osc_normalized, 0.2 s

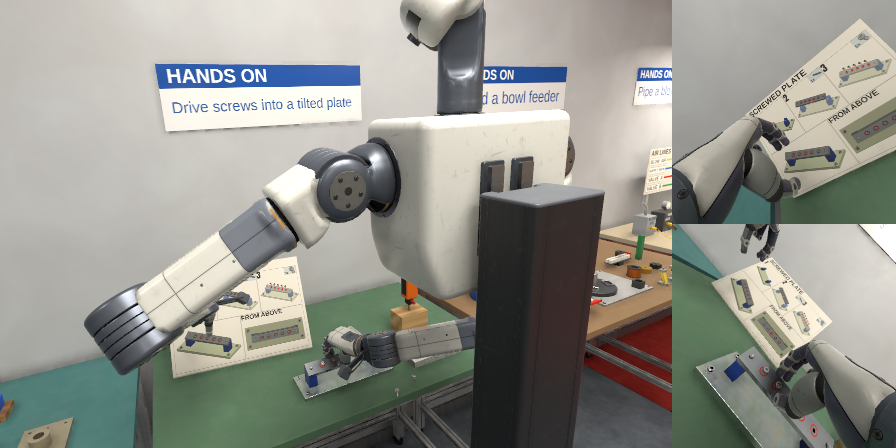R 399 100 76, 52 1 -85, 81 30 50, 21, tips 16 29 124, 23 64 125, 7 65 125, -9 40 66, -22 39 60. L 559 397 195, 42 -3 -91, -90 7 -42, 50, tips 15 -14 124, 23 -79 126, 6 -79 125, -10 -40 66, -21 -39 59. Base. Camera -455 463 701, 88 -40 -26, -43 -90 -5

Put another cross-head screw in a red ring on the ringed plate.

[-0.039, -0.019, 0.040, 0.001, 0.015, 0.000, 0.57, 0.000, 0.000, 0.000, 0.000, 0.000, 0.000, 0.000, 0.000, 0.000, 0.000, 0.000, 0.000, 0.000, 0.000, 0.000, 0.000, 0.000, 0.000, 0.000, 0.000, 0.000, -0.05, 0.000, 0.000, 0.000, 0.000, 0.000, 0.000, 0.000, 0.000, 0.000, 0.000, 0.000, 0.000, 0.000, 0.000, 0.000, 0.000, 0.000, 0.000]
